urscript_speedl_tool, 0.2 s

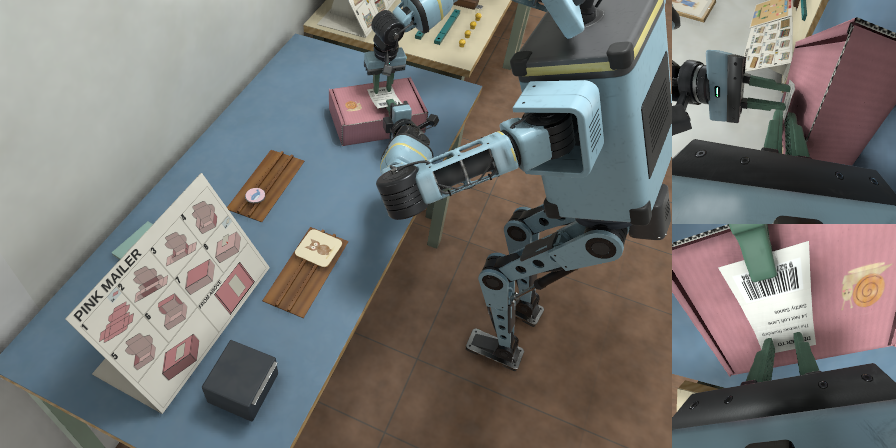R 135 1149 1479, -1 100 5, -97 0 -22, 28. L 153 1142 1390, -21 14 97, 3 99 -13, 6. Base. Camera 2041, 0 77 64, 100 0 0

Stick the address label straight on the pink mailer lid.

speedl(in_tool([0.000, 0.000, 0.000, 0.00, 0.00, 0.00]), a=5) # right
rq_move(190) # right
speedl(in_tool([-0.003, -0.002, -0.023, 0.00, 0.00, 0.00]), a=5) # left
rq_move(236) # left
set_base([0.000, 0.000, 0.00])
